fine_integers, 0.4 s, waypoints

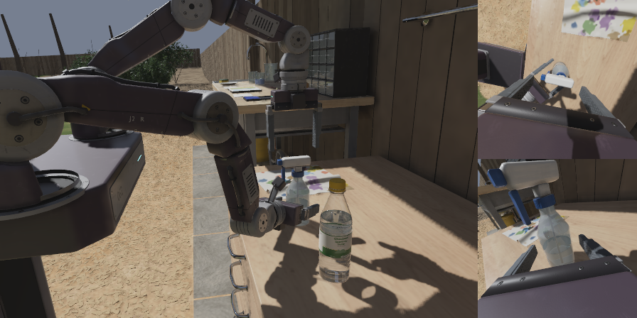R 546 196 54, 63 73 -26, 76 -65 0, 100. L 539 200 228, 0 -1 -100, 100 0 0, 110. Camera 290 -627 452, 11 95 -29, 99 -13 -5
54607,19573,5393,-19583,-9000,-15002,10000,53900,19998,22848,22181,22225,-94,11000

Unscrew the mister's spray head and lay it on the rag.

55536,20821,5008,-19599,-9009,-14979,6000,53871,19980,22856,22182,22226,-106,11000
